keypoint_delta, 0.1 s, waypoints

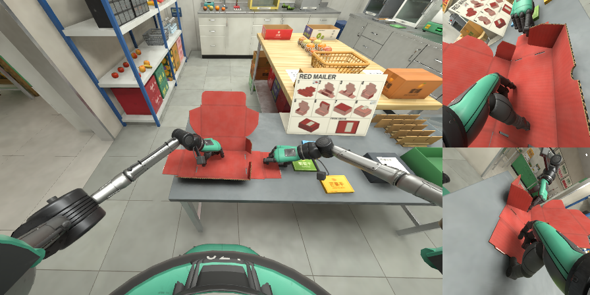R 235 575 376, -18 95 24, -98 -19 5, 29, tips 16 16 107, 16 76 108, 6 43 75, -9 40 66, -21 39 60. L -34 563 395, 1 100 1, -87 2 -50, 60, tips 14 6 125, 15 -93 127, 6 -45 63, -10 -43 56, -22 -42 51. Base. Head 1 47. Camera 578, 0 77 64, 100 0 0

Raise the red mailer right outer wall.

R492491503496499499504501498t500503499i500500500m500500500r500500499l499500500 L496522500513500503487502489t502477502i501514502m500500500r500500500l501500500 B500500500 E501497
